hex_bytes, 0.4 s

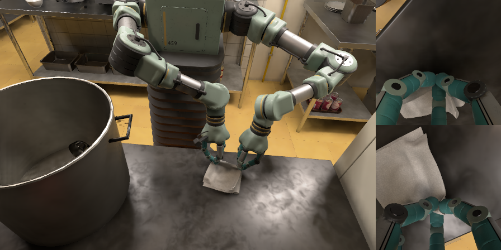R 115 664 510, 7 96 -28, -26 29 92, 1, tips 0 -8 147, 4 6 146, -10 3 147. L 210 666 485, -19 96 -21, 95 13 -28, 0, tips 0 4 147, 8 -7 146, -6 -3 146. Camera 693, 2 70 72, 100 -3 0

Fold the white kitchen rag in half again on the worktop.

7E782C8057C97DF80AB5380080080080080080080080080083080180B8158417F6B17800800800800800800800800800
